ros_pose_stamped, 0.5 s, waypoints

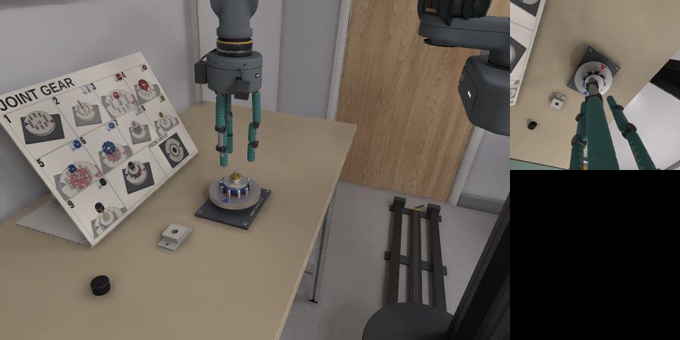R 568 260 129, 0 1 -100, -26 -97 -1, 52. Base. Camera 298 854 464, 31 -81 -50, -93 -37 2
pose: {position: {x: 0.5684, y: 0.2598, z: 0.1292}, orientation: {x: -0.992, y: 0.130, z: 0.000, w: 0.004}}
gripper: {position: 0.0516}
base: {forward: 0.0000, left: 0.0000, turn_left: 0.000}

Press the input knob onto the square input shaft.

pose: {position: {x: 0.5684, y: 0.2615, z: 0.1286}, orientation: {x: -0.992, y: 0.130, z: 0.002, w: 0.001}}
base: {forward: 0.0000, left: 0.0898, turn_left: 0.002}
